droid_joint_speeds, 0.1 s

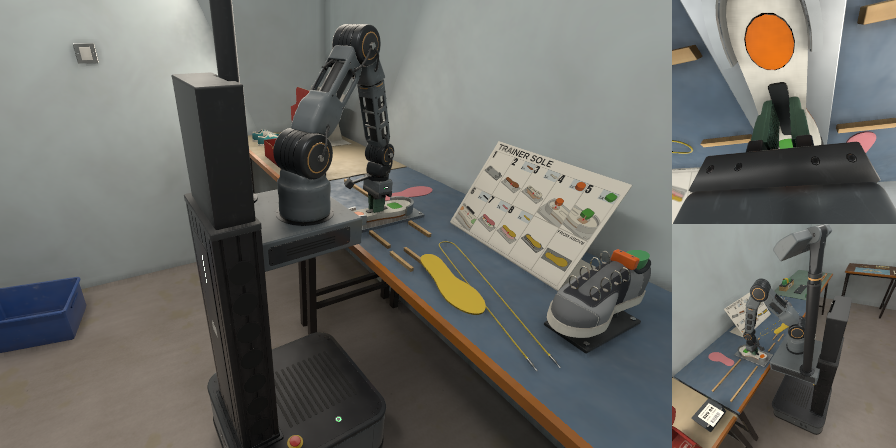R joints -17 32 131 0 16 19, 373 94 48, 0 0 -100, 4 100 0, 17. Torso joints 519. Base. Camera -367 -874 599, 46 76 -45, 86 -51 1

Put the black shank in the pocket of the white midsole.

[0.00, 0.00, 0.00, 0.00, 0.00, 0.00, 0.66, 0.000, 0.000, 0.000, 0.00]
